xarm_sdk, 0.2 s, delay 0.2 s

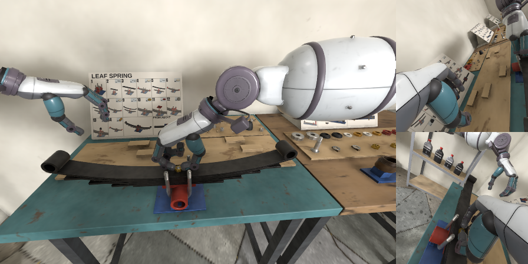R 576 26 97, 0 7 -100, 13 99 7, 3, tips 25 41 133, 28 73 136, 9 55 79. L 719 298 169, 17 -20 -97, -63 73 -26, 57, tips 21 -19 153, 30 -97 155, 6 -96 155. Base. Head -4 31. Camera 271 -6 392, 85 -6 -52, -7 -100 0
right.set_servo_cartesian([575.6, 26.1, 96.7, 176.1, -0.4, 172.7])
right.set_gripper_position(22)
right.move_thumb(24.8, 40.7, 132.9)
right.move_index(28.1, 73.4, 135.7)
right.move_middle(9.0, 55.1, 78.9)
left.set_servo_cartesian([718.8, 298.0, 169.4, -164.8, -0.1, -139.3])
left.set_gripper_position(407)
left.move_thumb(21.3, -19.0, 152.9)
left.move_index(29.9, -96.7, 154.8)
left.move_middle(5.8, -96.1, 154.7)
base.move(0.0, 0.0, 0.0)
head.move(-4.0, 31.0)

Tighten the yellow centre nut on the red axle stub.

right.set_servo_cartesian([573.6, 25.3, 97.2, 175.7, -0.4, 158.8])
right.set_gripper_position(0)
right.move_thumb(25.8, 58.7, 124.9)
right.move_index(30.0, 56.4, 125.5)
right.move_middle(9.0, 56.2, 79.0)
left.set_servo_cartesian([718.5, 298.0, 169.5, -164.8, 0.0, -139.3])
left.set_gripper_position(405)
left.move_thumb(21.3, -19.3, 152.8)
left.move_index(29.8, -96.6, 154.8)
left.move_middle(5.8, -96.0, 154.7)
base.move(-0.1, 0.0, 0.0)
